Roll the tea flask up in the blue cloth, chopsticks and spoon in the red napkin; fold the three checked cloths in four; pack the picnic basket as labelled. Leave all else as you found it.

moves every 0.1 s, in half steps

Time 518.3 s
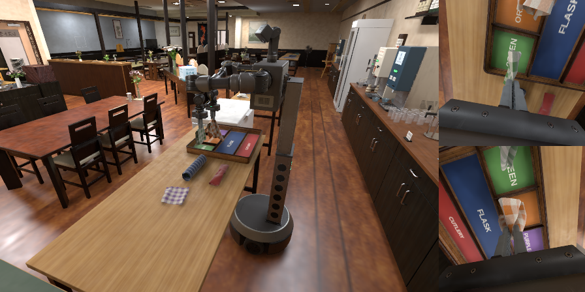C527 R488656682500600500407500537009e518560727 L465657639500600500593500464003e463564583

hold
hold
hold
hold
hold
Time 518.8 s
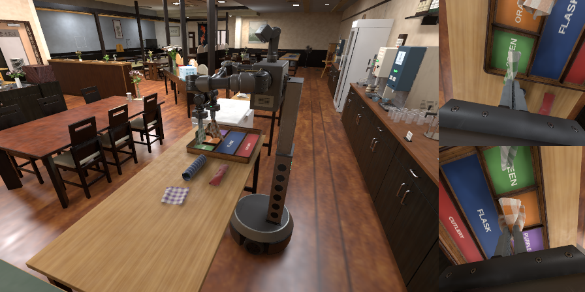C527 R488656682500600500407500537009e518560727 L465657639500600500593500464003e463564583

hold
hold
hold
hold
hold
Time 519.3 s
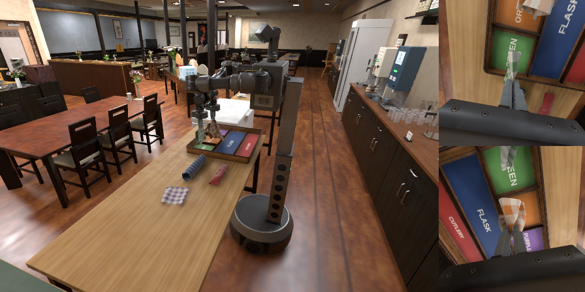C527 R488656682500600500407500537009e518560727 L465657639500600500593500464003e463564583

hold
hold
hold
hold
hold
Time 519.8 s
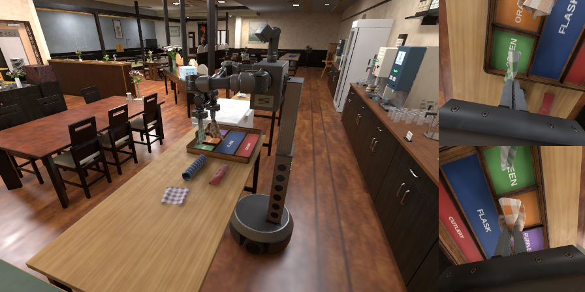C527 R488656682500600500407500537009e518560727 L465657639500600500593500464003e463564583

hold
B505500500
B517500500
B529500500
B533500500
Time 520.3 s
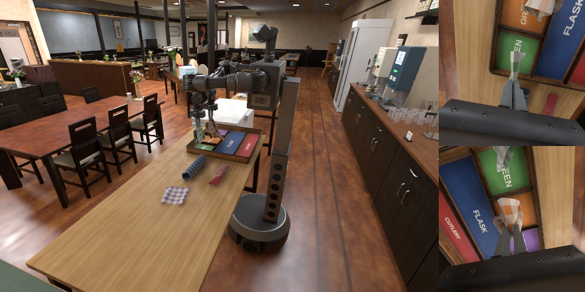C527 R481656685500600500407499537009e512560729 L458656641500600500593500464003e457564585

B527500500
B513500500
hold
hold
hold
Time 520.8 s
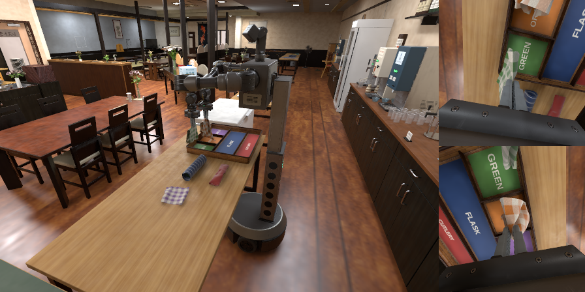C527 R474657688500600500407500537009e506559732 L452657644501600500593500464003e450564587

hold
hold
hold
hold
hold
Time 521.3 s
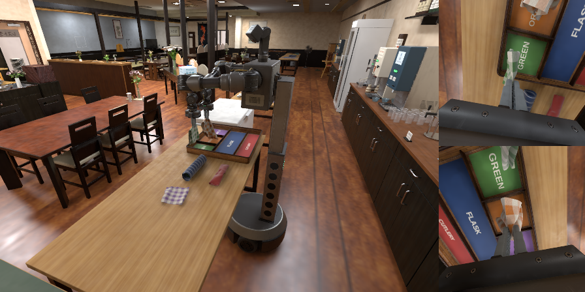C527 R475657687500600500407500537009e506560732 L452657644501600500593500464003e450564588

hold
hold
hold
R498502501 L498502501
hold
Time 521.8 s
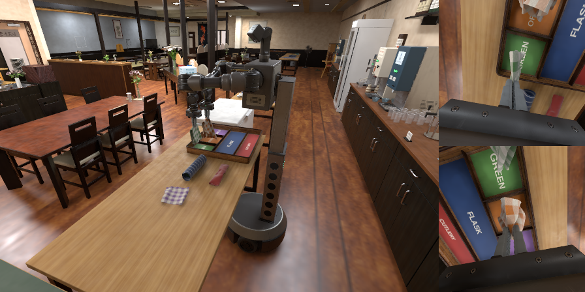C527 R476656687500600500407500537009e506560732 L453657644500600500593500464003e450564588

hold
hold
hold
hold
hold
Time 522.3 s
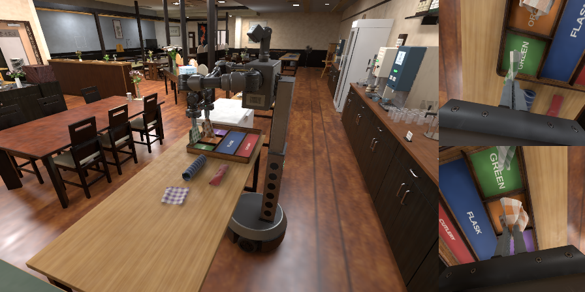C527 R476656687500600500407500537009e506560732 L453657644500600500593500464003e450564588

hold
hold
hold
hold
hold
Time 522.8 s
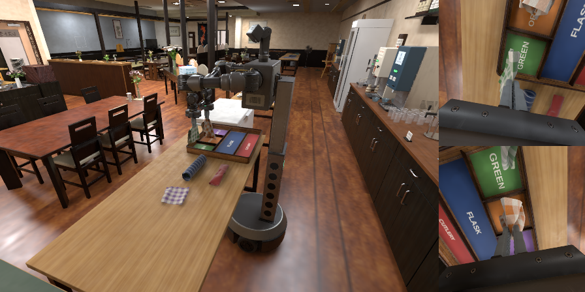C527 R475656687500600500407500537009e506560732 L453657644500600500593500464003e450564588

hold
hold
R502500503 L493500507
R504500507 L487500516
R508500512 L479498526
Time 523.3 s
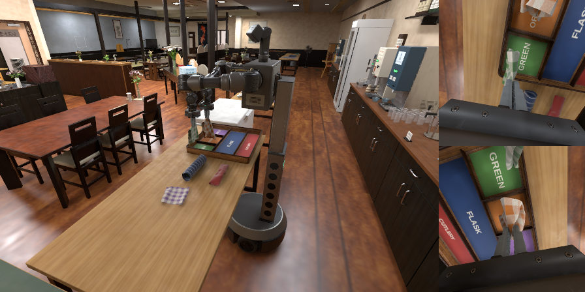C527 R476657688500600500407500537009e506560732 L451657646501600500593500464003e451564589

R510500515 L475498534e509488535
R510500518500498500500 L471500539501498502500e510480544
R508500516 L471500539
R510500515 L469498540
R510500515 L470500537
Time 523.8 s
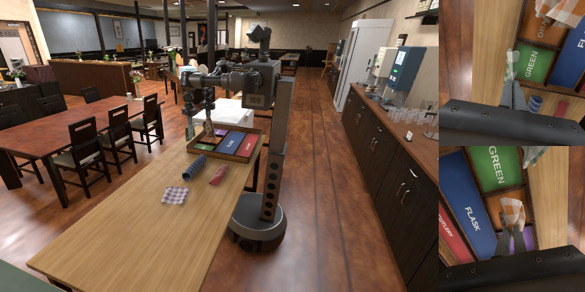C527 R478657692500600500407500536009e508560736 L443657656500600501593500464003e453562600

R509500513 L475510531499500503500
R505500511501498502500 L481522525
L490536514
R501500502500500500500 L497546502
L507542496
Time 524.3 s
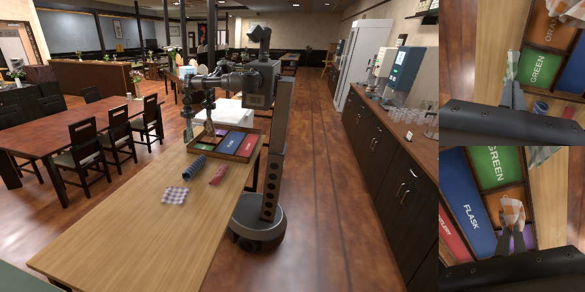C527 R479657694499600500407499536009e509559738 L440665660499600500593501464003e457567607

L515532494
L527518489
L534506486
L539500486
L538500484
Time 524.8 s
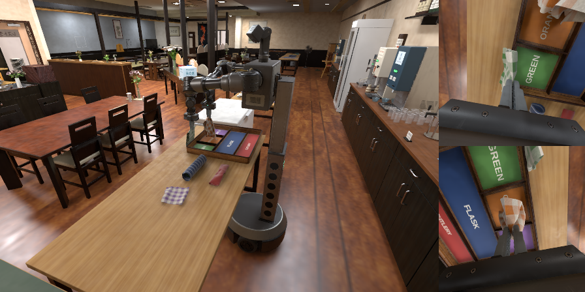C527 R479657694500600500407499536009e509560739 L447668657499600500593501464003e456570604

L539502483
L538502484
L538506484
L539514483
L539522483
